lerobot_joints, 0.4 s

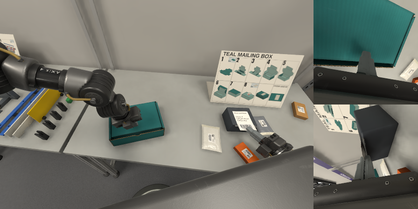R joints -50 27 40 109 -26 26 -56, 297 -516 81, 96 23 -16, -15 -3 -99, 0. L joints 96 9 -113 115 -55 -16 12, 443 4 113, 16 -26 -95, -2 -96 26, 0. Torso joints 812. Head -14 52. Camera 123 -18 650, 60 -15 -79, -24 -97 0
{"right_j1.pos": -50.2, "right_j2.pos": 27.3, "right_j3.pos": 39.6, "right_j4.pos": 108.8, "right_j5.pos": -26.5, "right_j6.pos": 25.8, "right_j7.pos": -55.7, "right_grip.pos": 0, "left_j1.pos": 96.2, "left_j2.pos": 8.6, "left_j3.pos": -112.7, "left_j4.pos": 115.3, "left_j5.pos": -54.8, "left_j6.pos": -16.4, "left_j7.pos": 12.5, "left_grip.pos": 0, "t1.pos": 811.7, "pan.pos": -14.1, "tilt.pos": 52.1}

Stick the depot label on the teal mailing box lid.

{"right_j1.pos": -44.2, "right_j2.pos": 20.1, "right_j3.pos": 49.7, "right_j4.pos": 109.5, "right_j5.pos": -43.0, "right_j6.pos": 22.8, "right_j7.pos": -60.2, "right_grip.pos": 0, "left_j1.pos": 96.3, "left_j2.pos": 8.6, "left_j3.pos": -112.7, "left_j4.pos": 115.6, "left_j5.pos": -54.9, "left_j6.pos": -16.6, "left_j7.pos": 12.7, "left_grip.pos": 0, "t1.pos": 812.0, "pan.pos": -14.2, "tilt.pos": 52.1}
